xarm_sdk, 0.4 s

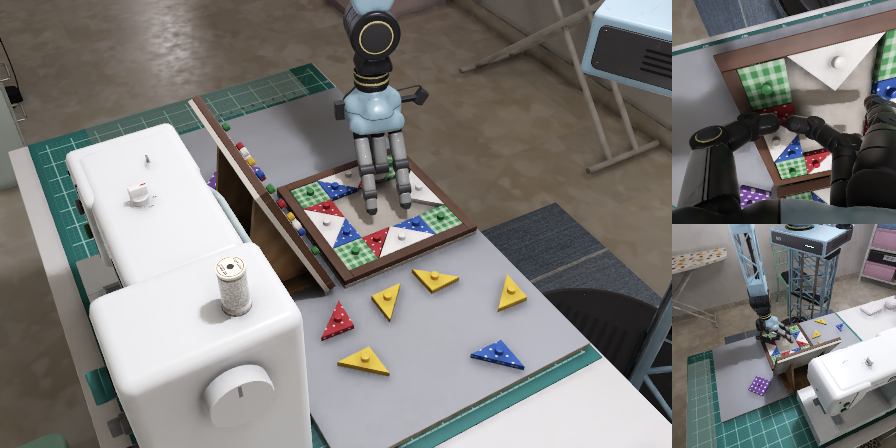R 508 158 48, -6 5 -100, -72 69 8, 6, tips 0 -17 158, 30 109 169, 0 12 160, -30 108 169. Camera 7 1019 863, 41 -60 -69, -84 -55 -2
arm.set_servo_cartesian([508.5, 158.2, 47.9, 175.3, -0.2, -133.7])
arm.set_gripper_position(31)
arm.move_thumb(0.0, -17.2, 158.1)
arm.move_index(30.3, 108.6, 168.7)
arm.move_middle(0.0, 11.7, 160.3)
arm.move_ring(-30.3, 108.3, 168.8)

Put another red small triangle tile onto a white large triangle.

arm.set_servo_cartesian([509.4, 157.2, 44.6, 175.4, -0.1, -133.7])
arm.set_gripper_position(0)
arm.move_thumb(0.0, -14.4, 157.0)
arm.move_index(30.3, 108.0, 169.3)
arm.move_middle(0.0, 8.5, 159.1)
arm.move_ring(-30.3, 108.3, 169.8)
